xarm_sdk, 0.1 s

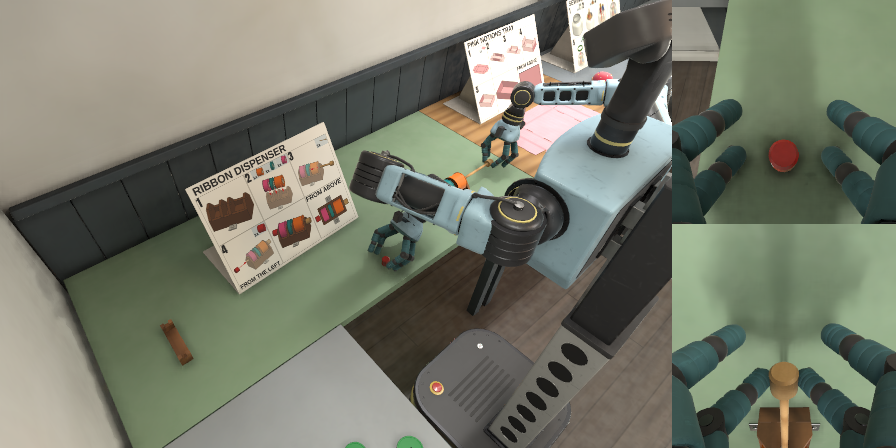R 412 -339 55, 1 24 -97, -100 3 0, 49, tips 19 -33 131, 19 32 131, -19 16 134, -19 -17 134. L 363 206 33, 3 75 -66, 100 -4 0, 55, tips 19 36 132, 19 -35 131, -19 -36 131, -19 36 132. Base. Camera -117 772 922, 53 -44 -72, -65 -76 -1
right.set_servo_cartesian([412.0, -338.9, 54.9, -179.9, 13.8, -92.0])
right.set_gripper_position(369)
right.move_thumb(18.6, -32.6, 130.8)
right.move_index(18.6, 32.1, 131.0)
right.move_middle(-18.6, 16.3, 133.5)
right.move_ring(-18.6, -16.8, 133.7)
left.set_servo_cartesian([363.1, 206.4, 32.7, -179.8, -48.3, 87.5])
left.set_gripper_position(418)
left.move_thumb(18.6, 35.8, 131.5)
left.move_index(18.6, -35.3, 131.3)
left.move_middle(-18.6, -35.7, 131.4)
left.move_ring(-18.6, 35.9, 131.5)
base.move(0.0, 0.0, 0.0)

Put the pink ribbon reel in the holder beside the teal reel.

right.set_servo_cartesian([412.4, -306.0, 55.0, -179.9, 14.0, -92.0])
right.set_gripper_position(370)
right.move_thumb(18.6, -32.8, 130.8)
right.move_index(18.6, 32.3, 131.1)
right.move_middle(-18.6, 4.1, 129.7)
right.move_ring(-18.6, -4.3, 129.7)
left.set_servo_cartesian([362.9, 206.4, 29.3, -179.9, -48.2, 87.5])
left.set_gripper_position(271)
left.move_thumb(18.6, 24.7, 129.4)
left.move_index(18.6, -20.6, 128.2)
left.move_middle(-18.6, -21.4, 128.3)
left.move_ring(-18.6, 21.7, 128.4)
base.move(-0.1, 0.0, 0.0)
